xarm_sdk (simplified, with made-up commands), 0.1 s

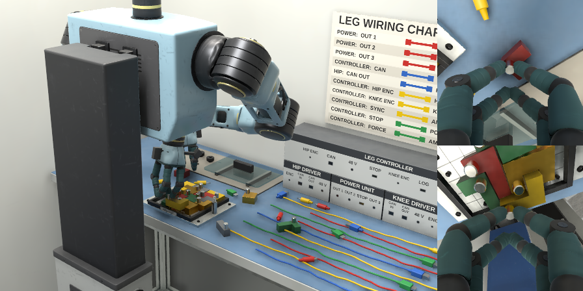R 207 117 62, -27 -1 -96, -32 -94 10, 5, tips 19 -10 130, 19 11 130, -19 4 130, -19 -6 130. L 423 231 36, 5 -5 -100, 63 78 0, 5, tips 19 10 130, 19 -11 131, -19 -5 130, -19 5 130. Base. Camera -854 -944 787, 72 59 -37, 64 -77 1
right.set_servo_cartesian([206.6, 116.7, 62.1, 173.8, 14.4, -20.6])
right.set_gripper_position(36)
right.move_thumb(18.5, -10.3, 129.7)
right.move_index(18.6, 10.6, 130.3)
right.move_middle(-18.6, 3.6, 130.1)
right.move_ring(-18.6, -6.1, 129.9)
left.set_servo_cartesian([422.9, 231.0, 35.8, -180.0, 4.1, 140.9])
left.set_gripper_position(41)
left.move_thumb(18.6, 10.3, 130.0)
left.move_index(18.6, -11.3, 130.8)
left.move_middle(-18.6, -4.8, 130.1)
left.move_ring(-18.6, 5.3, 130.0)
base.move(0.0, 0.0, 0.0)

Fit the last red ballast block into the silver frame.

right.set_servo_cartesian([206.8, 115.7, 60.2, 174.4, 14.0, -20.6])
right.set_gripper_position(0)
right.move_thumb(18.6, 7.8, 120.8)
right.move_index(18.6, -21.9, 108.4)
right.move_middle(-18.6, -26.2, 108.2)
right.move_ring(-18.6, 23.6, 109.1)
left.set_servo_cartesian([423.2, 231.0, 35.6, -180.1, 4.1, 140.8])
left.set_gripper_position(0)
left.move_thumb(18.5, 1.6, 126.5)
left.move_index(18.6, 5.6, 123.0)
left.move_middle(-18.6, 7.9, 122.7)
left.move_ring(-18.6, -6.9, 123.1)
base.move(-0.1, 0.0, 0.0)
